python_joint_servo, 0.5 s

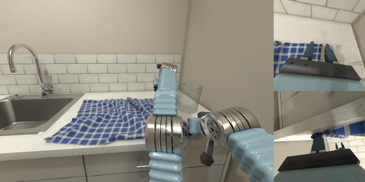R joints -63 55 38 48 -46 52 19, 244 472 931, 21 79 -58, -96 27 0, 0. L joints 2 1 -65 53 -22 57 -163, 187 805 996, 6 79 -61, 100 -8 -1, 38. Torso joints 254. Camera -21 95 1204, 9 95 -29, 100 -9 0
right.servo_j([-1.091, 0.957, 0.664, 0.842, -0.809, 0.900, 0.335])
right.gripper.move(0.000)
left.servo_j([0.035, 0.010, -1.130, 0.931, -0.381, 1.000, -2.848])
left.gripper.move(0.038)
torso.move(0.254)

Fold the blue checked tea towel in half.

right.servo_j([-1.093, 0.965, 0.662, 0.837, -0.808, 0.909, 0.332])
left.servo_j([0.567, 0.053, -0.673, 0.951, -0.296, 0.939, -2.885])
